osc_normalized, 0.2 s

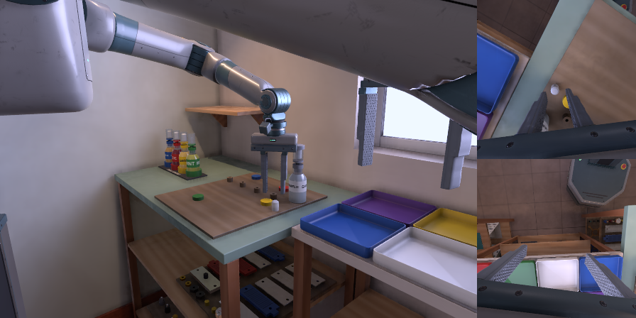R 541 -326 251, 0 0 -100, 0 100 0, 128. L 591 117 77, 0 1 -100, -76 65 1, 41. Base. Camera 133 -619 374, 41 88 -23, 90 -43 -3

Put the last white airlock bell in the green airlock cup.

[0.000, 0.000, 0.000, 0.000, 0.000, 0.000, -1.00, 0.002, -0.005, -0.003, 0.000, 0.000, 0.000, 0.36, 0.000, 0.000, 0.000]
